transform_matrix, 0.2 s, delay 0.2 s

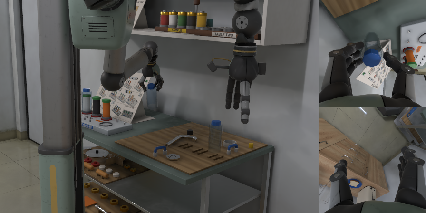R 467 -301 363, 0 0 -100, 0 100 0, 126, tips 0 -75 145, 23 74 147, 0 74 147, -23 74 147. L 162 682 230, 1 42 -91, -91 -38 -18, 53, tips 0 34 145, 23 -29 146, 0 -37 147, -23 -31 146. Base. Camera 288 -1331 614, -4 97 -23, 100 4 2
right matrix: -1.000 0.001 -0.002 0.467 0.001 1.000 -0.002 -0.301 0.002 -0.002 -1.000 0.363; gripper: 0.126; thumb: 0.000 -0.075 0.145; index: 0.023 0.074 0.147; middle: 0.000 0.074 0.147; ring: -0.023 0.074 0.147
left matrix: 0.419 -0.908 0.006 0.162 -0.825 -0.378 0.421 0.682 -0.380 -0.182 -0.907 0.230; gripper: 0.053; thumb: 0.000 0.034 0.145; index: 0.023 -0.029 0.146; middle: 0.000 -0.037 0.147; ring: -0.023 -0.031 0.146
base: 0.000 0.000 0.000

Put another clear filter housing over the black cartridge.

right matrix: -1.000 0.001 -0.003 0.467 0.001 1.000 -0.002 -0.301 0.003 -0.002 -1.000 0.363
left matrix: 0.862 -0.501 -0.079 0.087 -0.419 -0.791 0.446 0.708 -0.286 -0.352 -0.891 0.245; gripper: 0.038; thumb: 0.000 0.020 0.141; index: 0.023 -0.025 0.145; middle: 0.000 -0.023 0.145; ring: -0.023 -0.024 0.145
